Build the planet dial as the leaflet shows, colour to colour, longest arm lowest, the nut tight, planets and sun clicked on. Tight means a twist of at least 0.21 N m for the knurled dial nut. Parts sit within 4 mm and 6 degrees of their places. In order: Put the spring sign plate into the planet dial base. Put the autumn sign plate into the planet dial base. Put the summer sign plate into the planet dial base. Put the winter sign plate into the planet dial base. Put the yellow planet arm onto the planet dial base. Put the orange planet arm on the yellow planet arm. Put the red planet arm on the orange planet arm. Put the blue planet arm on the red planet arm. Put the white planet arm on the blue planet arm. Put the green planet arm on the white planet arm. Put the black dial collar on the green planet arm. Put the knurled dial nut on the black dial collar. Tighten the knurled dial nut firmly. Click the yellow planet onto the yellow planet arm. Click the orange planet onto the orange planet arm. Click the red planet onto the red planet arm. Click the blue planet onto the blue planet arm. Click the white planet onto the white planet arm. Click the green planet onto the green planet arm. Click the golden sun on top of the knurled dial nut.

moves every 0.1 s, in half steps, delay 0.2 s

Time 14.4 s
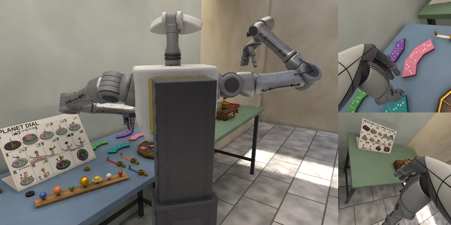C516 R610527596499600500481500598104t509490633i525612635m507613635r489613631e651536517 L438630617505600501538499408030t515473634i525426636m507426635r489457571e374570543

L607514497502524499500e561520543
L593522496502522499500e555522532
L569532495500518497500
L542538494500514497500
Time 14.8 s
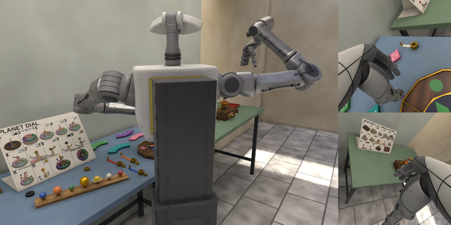C516 R610527596499600500481500598104t509490633i525612635m507613635r489613631e651536517 L463633618505600499519498402030t515473634i525426636m507426635r489457571e387574553

L519532495
L503518497
L499508498
L499502498500500500500
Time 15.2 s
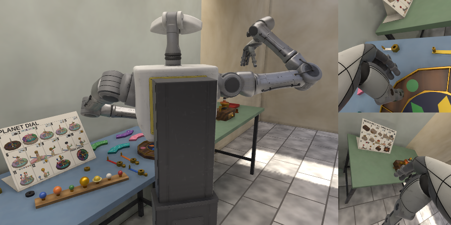C516 R610527596499600500481500598104t509490633i525612635m507613635r489613631e651536517 L471640617506600498511498401030t515473634i525426636m507426635r489457571e391579553

L499500498
hold
hold
hold
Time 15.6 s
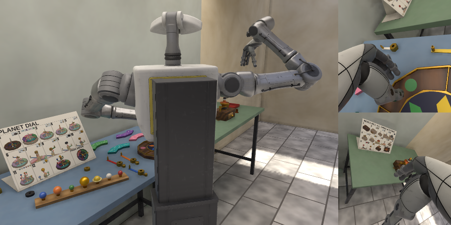C516 R610527596499600500481500598104t509490633i525612635m507613635r489613631e651536517 L471641617506600498511498401030t515473634i525426636m507426635r489457571e391579553

hold
hold
L497498497
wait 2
L471478493500492500500i500499500
L436460488500484500500t499504500i500496500m500496500e458476483
L406460484502476499500t499507500i500492500m500492500e442472471
L388470484500470500500t498510500i500490500m500490500e435474460
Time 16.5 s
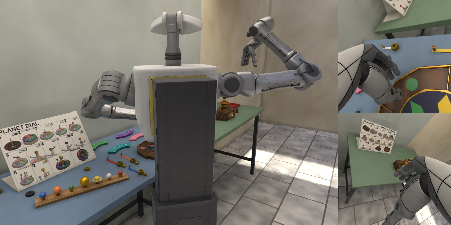C516 R610527596499600500481500598104t509490633i525612635m507613635r489613631e651536517 L467638617506600499515498401031t515473634i525426636m507426635r489457571e386577551

L378478485501466502500t498511500i500489500m500489500e438480453
L377486483501466502500t498511500i500489500m500489500e441484448
L375492484500464500500e445484447
L374496486498462501500i500496500e449482448
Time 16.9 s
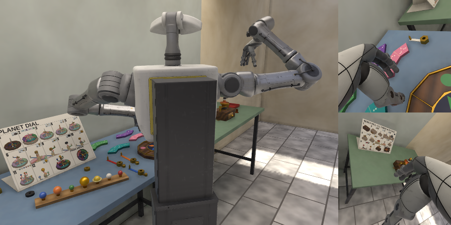C516 R610527596499600500481500598104t509490633i525612635m507613635r489613631e651537517 L443632614506600501536499407054t513484635i525414636m507414635r489457571e372572540

L374498486500462503500e455484449
L374502483500464503500e461486450
L374504483501464502500e463484450
L374508483501464502500e467482454
